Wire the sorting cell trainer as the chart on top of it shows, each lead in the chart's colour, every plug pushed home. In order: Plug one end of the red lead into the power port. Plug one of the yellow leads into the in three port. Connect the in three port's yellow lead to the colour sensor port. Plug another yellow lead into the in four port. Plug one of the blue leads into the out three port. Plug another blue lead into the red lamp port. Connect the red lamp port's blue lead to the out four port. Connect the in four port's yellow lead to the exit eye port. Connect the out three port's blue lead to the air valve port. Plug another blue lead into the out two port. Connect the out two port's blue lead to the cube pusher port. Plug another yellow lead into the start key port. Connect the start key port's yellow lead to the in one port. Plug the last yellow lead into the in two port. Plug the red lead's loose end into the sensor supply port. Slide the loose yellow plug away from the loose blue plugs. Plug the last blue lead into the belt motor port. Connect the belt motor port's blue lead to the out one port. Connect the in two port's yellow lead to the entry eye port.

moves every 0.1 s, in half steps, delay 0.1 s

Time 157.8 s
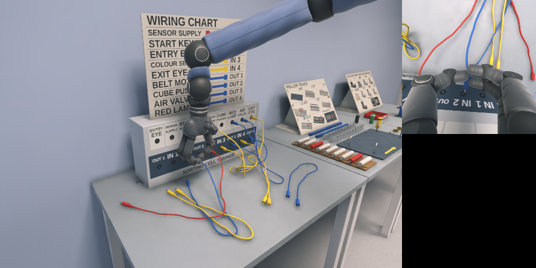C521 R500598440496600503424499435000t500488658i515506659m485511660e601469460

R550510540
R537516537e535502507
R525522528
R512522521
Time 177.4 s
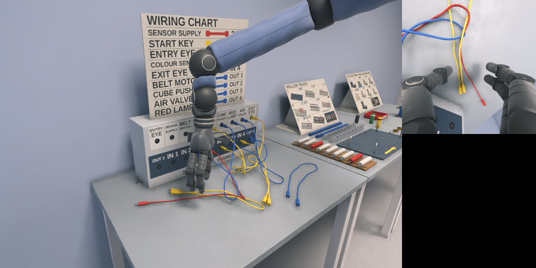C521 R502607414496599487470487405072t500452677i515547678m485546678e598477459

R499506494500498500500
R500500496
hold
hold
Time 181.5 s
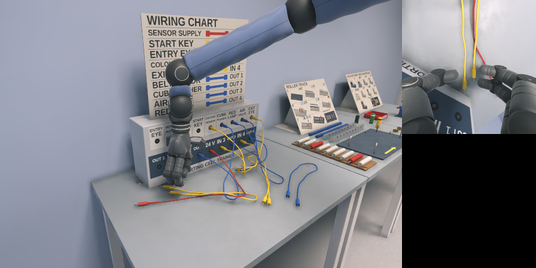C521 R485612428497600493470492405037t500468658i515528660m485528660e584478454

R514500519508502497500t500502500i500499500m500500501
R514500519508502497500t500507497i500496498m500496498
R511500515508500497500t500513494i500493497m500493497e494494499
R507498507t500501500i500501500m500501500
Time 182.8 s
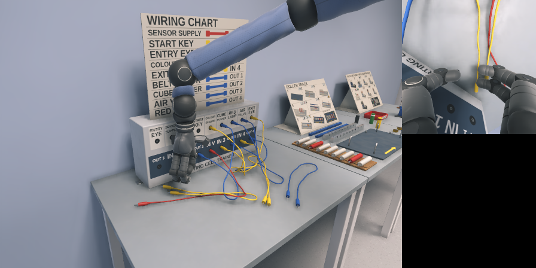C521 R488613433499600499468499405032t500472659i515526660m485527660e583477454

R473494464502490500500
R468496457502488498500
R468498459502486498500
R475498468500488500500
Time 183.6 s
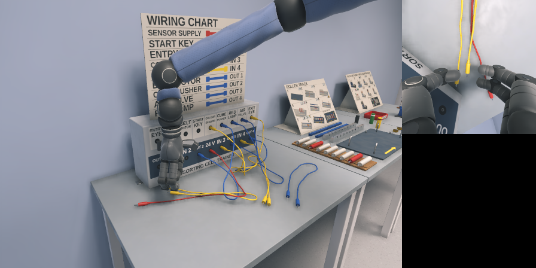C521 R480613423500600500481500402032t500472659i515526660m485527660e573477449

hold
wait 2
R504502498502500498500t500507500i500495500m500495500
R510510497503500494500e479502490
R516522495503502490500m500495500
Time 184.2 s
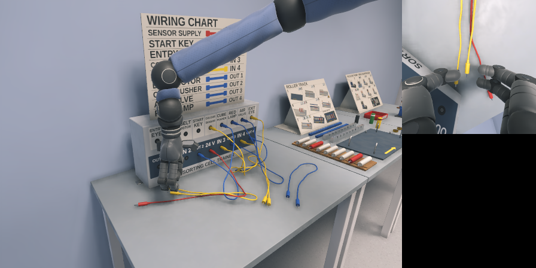C521 R480613423501600501481501402027t500475659i515525660m485525660e571477448

R518526494505504486500t500503500i500495500m500495500
R516528497503502488500i500495500m500495500
R510526497503502494500t500502500
R508522499t500499499i500499500m500499500
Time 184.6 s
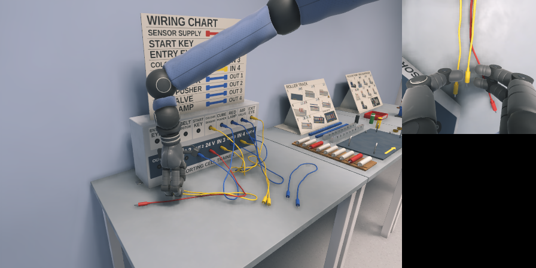C521 R483619422510600503480505402017t500479659i515519660m485519660e566481445

R502518498t500502498i500498499m500498499
R500512496t500500499i500499500m500499500
R500508496t500502499i500498499m500498499
Rt500504499i500496499m500496499
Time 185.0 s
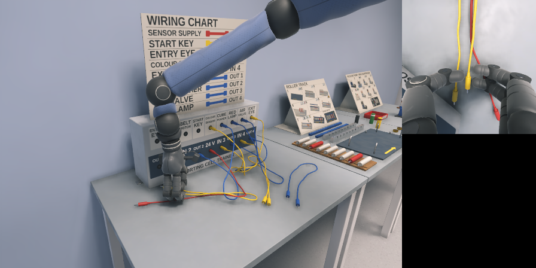C521 R484623422510599504479506402014t500480657i515517659m485517659e565483444

R500498498500500500500t500500501i500500501m500500501
Rt500502500i500499500m500499500
Rt500503499i500498499m500497499
Rt500505498i500496499m500496499
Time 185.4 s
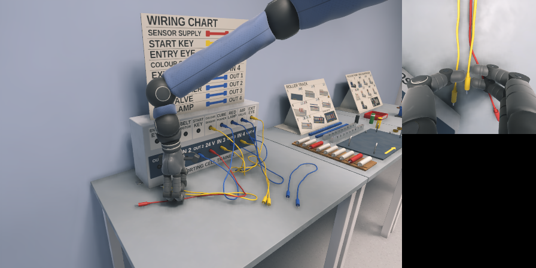C521 R484624422510599503479505402011t500482658i515515659m485515659e565483444

Ri500496499
Rt500503499i500497499m500497499
Rt500503500i500497500m500497500
Rt500501500i500499500m500498500
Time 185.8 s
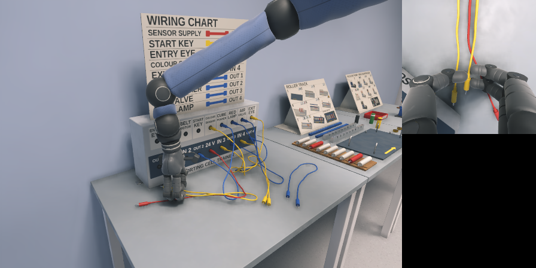C521 R483624422510599503479505402003t500486656i515511658m485512658e565483444

Rt500501500
Rt500502500i500499500m500497500
hold
R500500498t500503499i500498500
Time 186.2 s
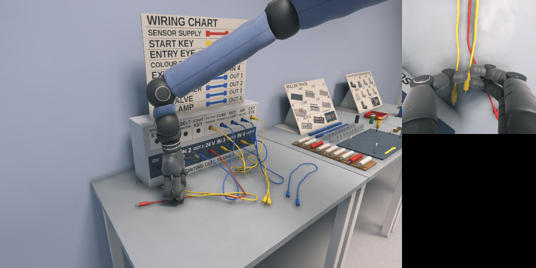C521 R483624422510599503479505402002t500487657i515510658m485511659e565483444

Rt500503499i500498500m500497499
Rt500504498i500497499m500496498
hold
Rt500505498m500495499
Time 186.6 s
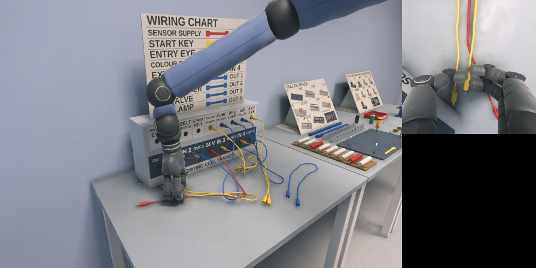C521 R483624422510599503479505402000t500487657i515509658m485511659e565483444

R502498498t500506497i500497498m500494498
R502494498t500508496i500495498m500492497
R502488498t500509495i500494497m500491496
R504474500
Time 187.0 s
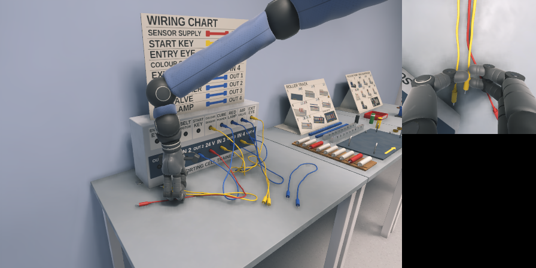C521 R484623422510599503479505402000t500488658i515508658m485511659e566483444

R508458503t500509495i500494498m500490496
R521440512
R536428521500504500500t500510495e541456530
R549416530498512502500t500510494i500495497m500490495e560452539
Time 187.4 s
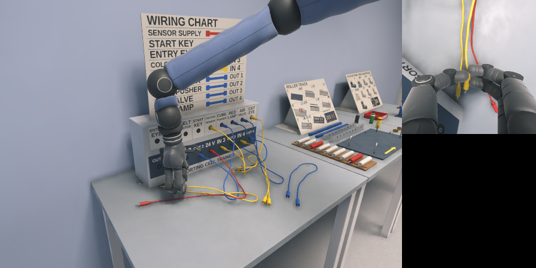C521 R487614425510599504479506402000t500488658i515506658m485511660e572475449

R558410537498520504500e578452543
R564404544499530506500e597454545
R566406542501538508500e602458541
R566406544501542508500e604444537
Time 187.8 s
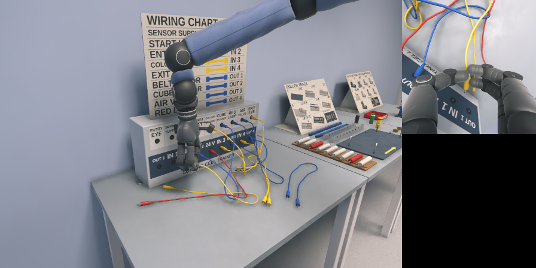C521 R498595433506600502462504407000t500489658i515506659m485511660e592465459

R560412545501542508500e595432530
R547428548501542508500e580452521
R528450548503538508500e561480512
R510480541503532506500e539496507
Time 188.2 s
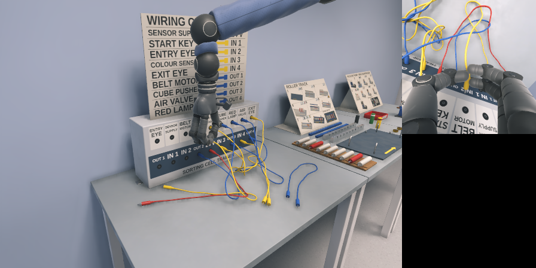C521 R509579443499600502436501423000t500489658i515506659m485511660e610454464

R497502532502524504500
R494510519502514502500
R495504507502506502500
R500504498
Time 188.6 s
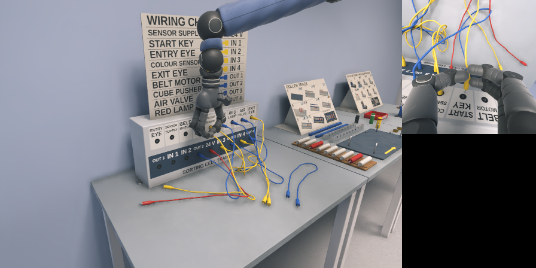C521 R509579450497600504425500433000t500489658i515506659m485511660e611455464

R502500498
hold
hold
hold
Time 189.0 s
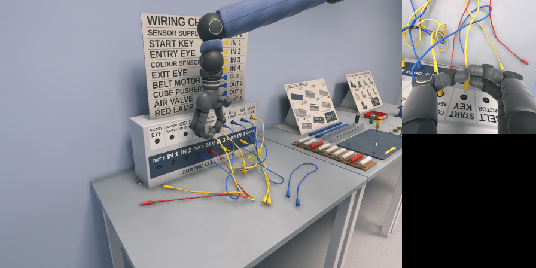C521 R509580450497600504425500434000t500489658i515506659m485511660e612456464

R498500498
R496500502
R496500504498500500500
R497500506
R495502507
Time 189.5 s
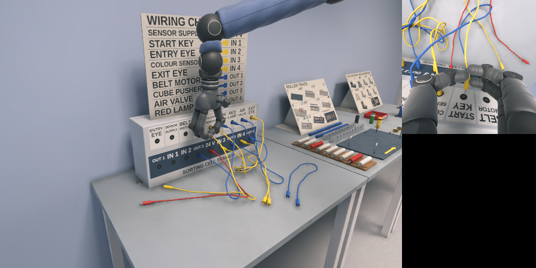C521 R509581451497600503425500434000t500489658i515506658m485511660e611456464

R494502505500500498500
R494502505
R495502507
R497502506498500500500
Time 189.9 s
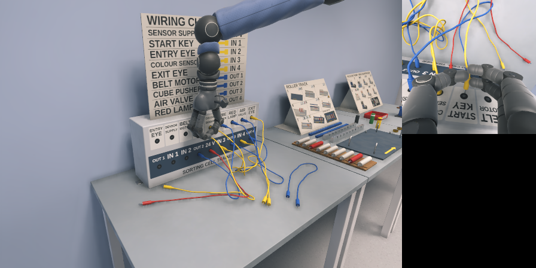C521 R507582453498600503425500434000t500489658i515506658m485511660e609457464

R496500504
R494500505
R494502505
R493504507
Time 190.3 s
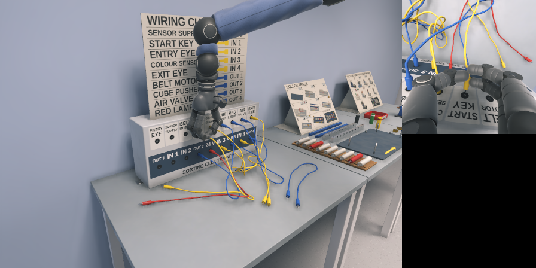C521 R506583454498600502425500434000t500489658i515506658m485511660e609458463

R491500509
R500496498
hold
hold
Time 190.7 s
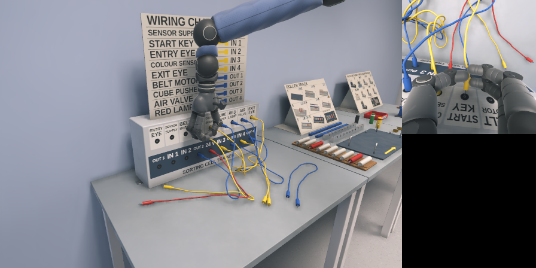C521 R507584454497600502425500434000t500489658i515506659m485511660e609458463

hold
hold
hold
hold
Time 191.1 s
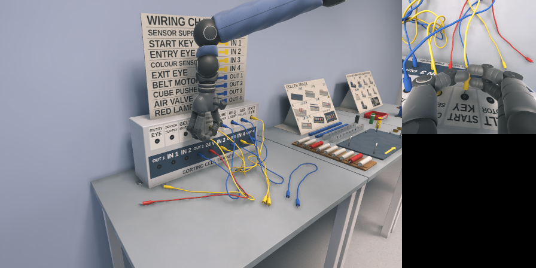C521 R507584454498600502425500434000t500489658i515506659m485511660e609458463

hold
R500498496
R503498492
R507496487
R511494483
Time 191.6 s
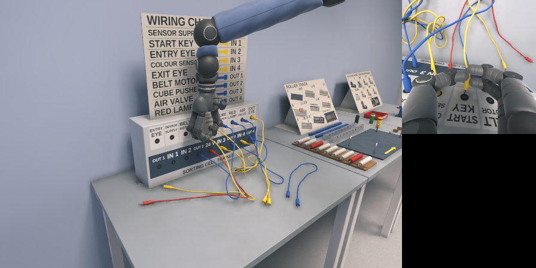C521 R507584453498600502425500434000t500489658i515506658m485511660e609458464

R509494483
R507494487
hold
R502496496
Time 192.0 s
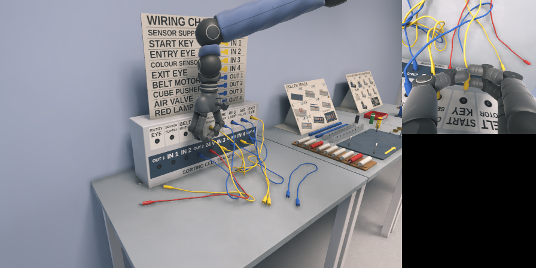C521 R509583451498600502425500434000t500489658i515506658m485511660e610458464

hold
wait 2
R500494498500500498500
R498492502
R496490504500498500500
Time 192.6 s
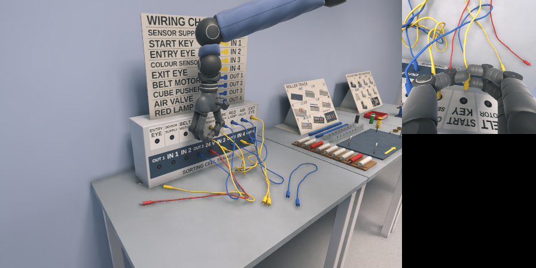C521 R508583451498600502425500434000t500489658i515506658m485511660e610458464

R496488504500498500500
R496486504
R494488505500498498500
R494492505
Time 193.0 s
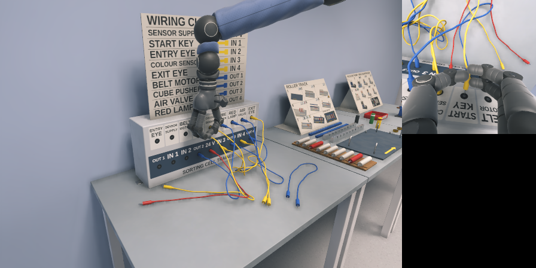C521 R507581453499600501426500433000t500489658i515506658m485511660e609457464

R494498503
R496502504
R496502504
R496498504
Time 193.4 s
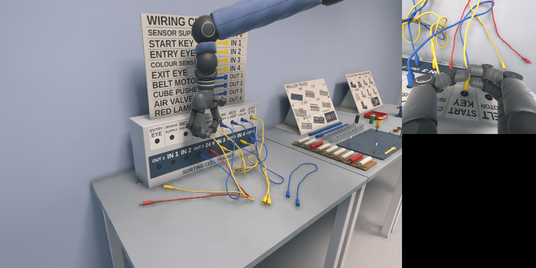C521 R506582454499600501426500432000t500489658i515506658m485511660e608457463

R496492504
R496488504
R495488507
R495492507
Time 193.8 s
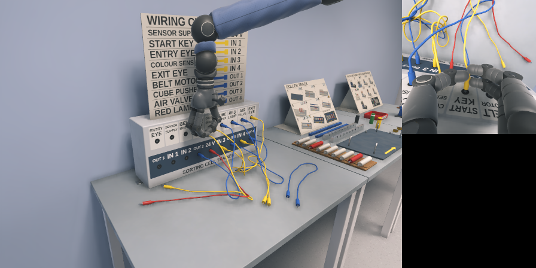C521 R506581455499600501426500432000t500489658i515505658m485511660e608457463

R496494504
hold
hold
hold
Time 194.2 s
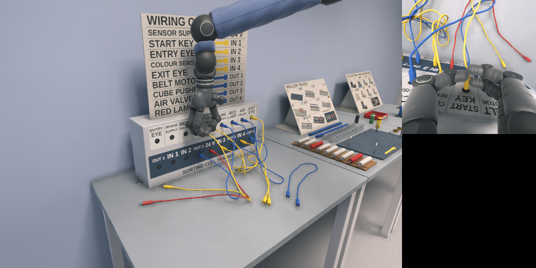C521 R506581456499600501426500432000t500489658i515505658m485511660e607457463

R496494502t500512492i500493496m500487493
R494494505t500517489i500490494m500484491
R493494507t500517488i500489494m500483491
R491492509t500517488
R489492513t500518488m500482490
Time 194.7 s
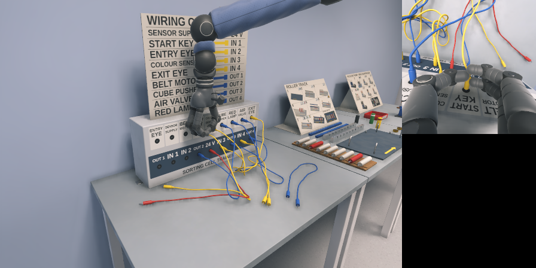C521 R506581456499600501426500432000t500489659i515504658m485511661e607457463

R487494513502500502500
Rt500518487i500489493
R491494509
hold
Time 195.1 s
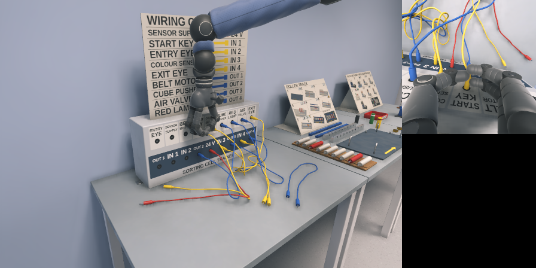C521 R505581457499600501427500432000t500490659i515504658m485511661e607457463

hold
R493494507t500516488i500491494m500483490
Rt500506494i500500498m500492495
R494494505t500495499i500510501m500502498
R496494502t500491501i500513502m500506499
R496492500t500491500i500513502m500507499
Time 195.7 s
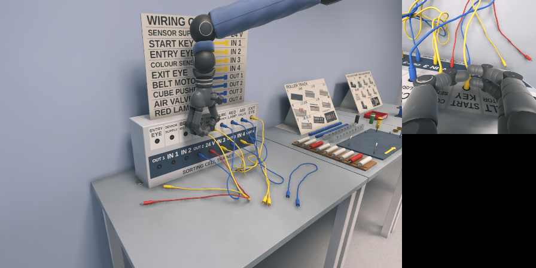C521 R505581457499600501427500432000t500488658i515509658m485512660e607457463

R496488500t500491501i500507501m500506500
R496478498t500492500i500502500m500502500
R493474487t500499500e492484499
R481472470500498500500t500502500
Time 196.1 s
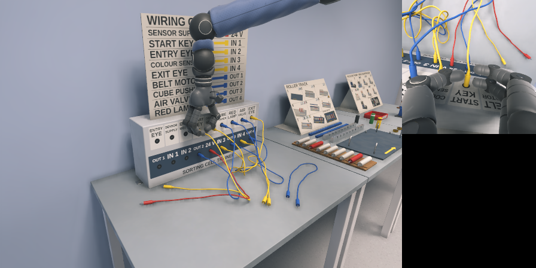C521 R504578457499600502426500432017t500478658i515518660m485518660e607455463

R470478457500496500500t500498500i500504500m500504500
R457500442500494500500t500493500i500509500m500509500
R448526432500492500500t500492500
R443552429500488500500
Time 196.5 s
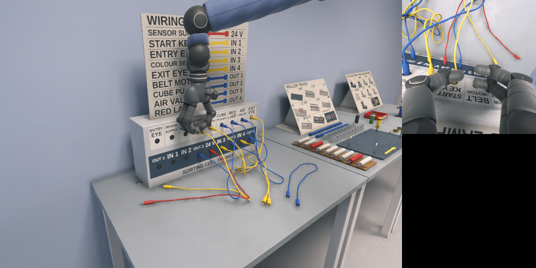C521 R497577447498600501429500430025t500475659i515523660m485523660e597456461

R446566433502486500500e430540476
R450578434502484500500e427544472
R450578438500484502500e429548470
R452580456500484502500
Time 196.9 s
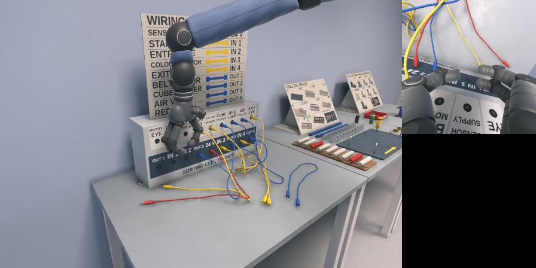C521 R486592434499600502436501423032t500472658i515527660m485526660e582465455

R456576476500486502500
R464568497500488502500
R473556509500490502500
R485536511
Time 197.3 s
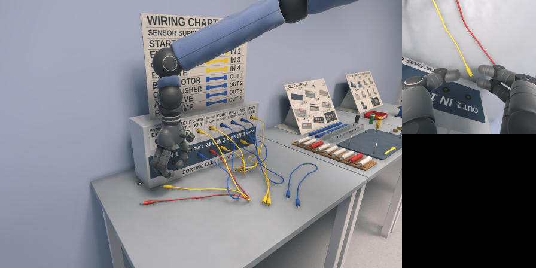C521 R477608430499600501444500417032t500472658i515527660m485527660e572474450

R495520507
R498506502502498504500
hold
R500498498
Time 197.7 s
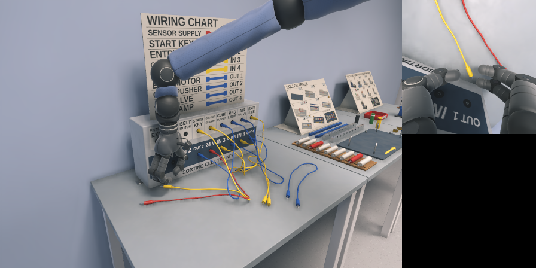C521 R475612432498600502446500416032t500472658i515527660m485527660e572475449

hold
hold
hold
R502504498500500498500t500505500i500495500m500495500
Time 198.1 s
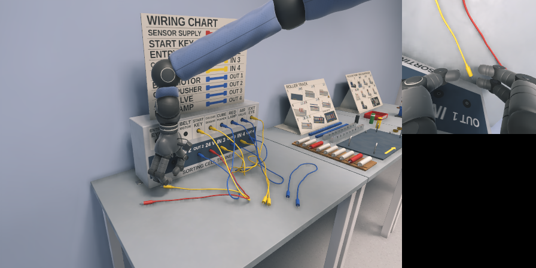C521 R475612432497600502446500416032t500472658i515527660m485527660e572476449

R504512498e491506491
R504522498498500496500
R504528498498498496500i500500499m500500499
R506534495i500499500m500499500
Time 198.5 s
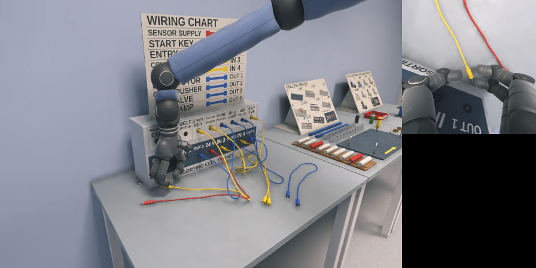C521 R476617432500600500447500415023t500476659i515522660m485522660e570478447

R504526498i500498500m500499500
R502522500500500500500t500502498i500496499m500496499
R502518498t500501500i500499500m500500501
R500512496m500500501
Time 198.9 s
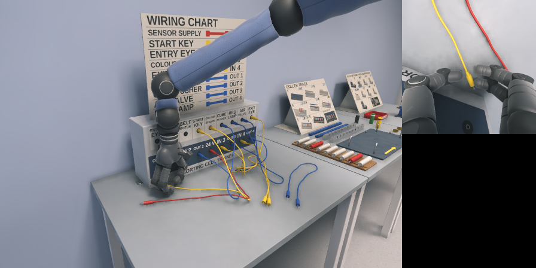C521 R476623432500600500447500415020t500478658i515520659m485520659e569481446

R500508498t500499501
R500502498
hold
hold
Rt500505500i500496500m500495500
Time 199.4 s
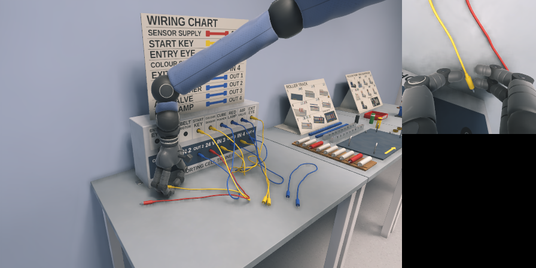C521 R476624432500600500447500415021t500477658i515521660m485521660e569482446

R502500498
Rt500505500i500496500
Rt500503500i500496500m500496500
Rt500503501i500496501m500496501
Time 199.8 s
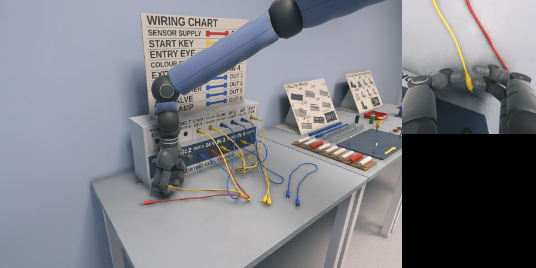C521 R476624432500600500447500415011t500482658i515516659m485516659e569482446

Ri500496501m500496501
Rt500503500i500496500m500496500
Rt500499500i500495500m500495500
Ri500495500m500501500
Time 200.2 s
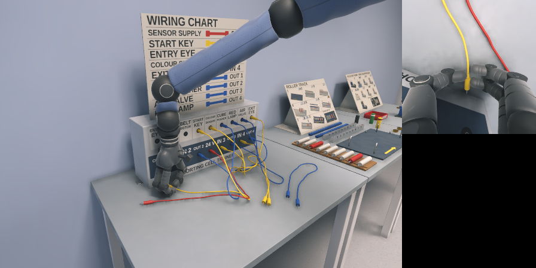C521 R476624432500600500447500415004t500485658i515511660m485512660e569482446

Ri500495500m500501500
Rt500502500i500501500m500499500
Rt500504498i500500499m500497499
Rt500506497i500498498m500495498
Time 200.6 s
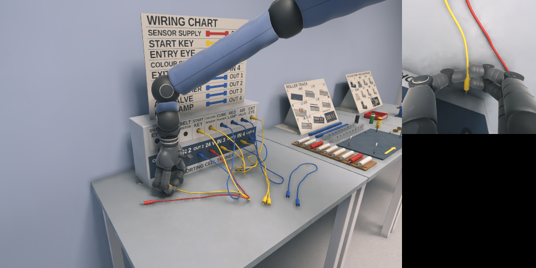C521 R476624432500600500447500415003t500485658i515509659m485511660e569482446

Rt500506497m500495498
hold
hold
Ri500497499m500495499
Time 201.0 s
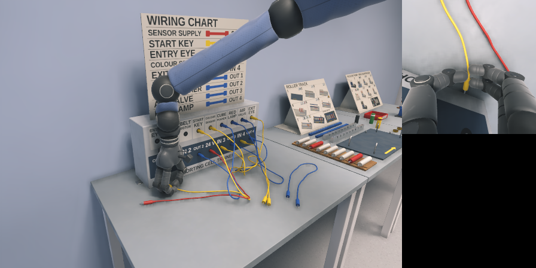C521 R476624432500600500447500415000t500487657i515508659m485511659e569482446

hold
hold
Rt500505498
hold
hold
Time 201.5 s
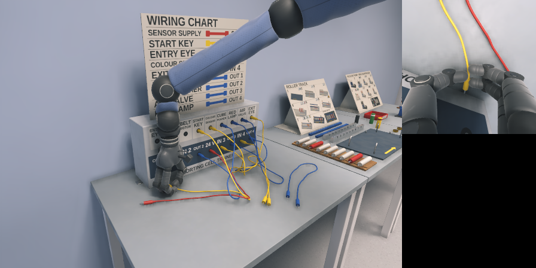C521 R476624432500600500447500415000t500487658i515508659m485510659e569482446

hold
hold
R500496498t500508496i500495497m500492497
R500490498t500509495i500493496m500491496
R502478496500502500500t500508496i500494497
